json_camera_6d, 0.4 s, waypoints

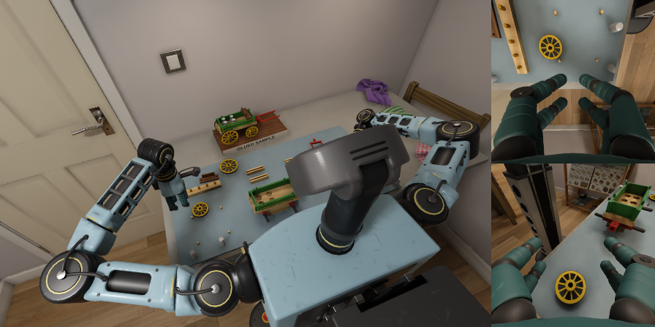R 361 24 904, -49 86 -15, -81 -38 44, 80, tips 19 -48 131, 19 48 131, -19 48 131, -19 -48 131. L -209 121 787, 8 67 74, 30 69 -66, 15, tips 19 15 131, 19 -16 131, -19 -16 131, -19 16 131. Base. Camera 1629, -8 -67 -74
{"right": {"position": [0.361, 0.024, 0.904], "rotation": [-0.318, -0.339, -0.886, -0.812, -0.384, 0.439], "gripper": 0.080, "thumb": [0.019, -0.048, 0.131], "index": [0.019, 0.048, 0.131], "middle": [-0.019, 0.048, 0.131], "ring": [-0.019, -0.048, 0.131]}, "left": {"position": [-0.209, 0.121, 0.787], "rotation": [0.949, -0.280, 0.147, 0.305, 0.686, -0.660], "gripper": 0.015, "thumb": [0.019, 0.015, 0.131], "index": [0.019, -0.016, 0.131], "middle": [-0.019, -0.016, 0.131], "ring": [-0.019, 0.016, 0.131]}, "base": [0.000, 0.000, 0.000]}

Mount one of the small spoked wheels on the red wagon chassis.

{"right": {"position": [0.377, 0.065, 0.954], "rotation": [-0.350, -0.417, -0.839, -0.681, -0.502, 0.533], "gripper": 0.080, "thumb": [0.019, -0.048, 0.131], "index": [0.019, 0.048, 0.131], "middle": [-0.019, 0.048, 0.131], "ring": [-0.019, -0.048, 0.131]}, "left": {"position": [-0.209, 0.121, 0.787], "rotation": [0.949, -0.279, 0.147, 0.305, 0.686, -0.660], "gripper": 0.015, "thumb": [0.019, 0.016, 0.131], "index": [0.019, -0.016, 0.131], "middle": [-0.019, -0.016, 0.131], "ring": [-0.019, 0.016, 0.131]}, "base": [0.000, 0.000, 0.000]}
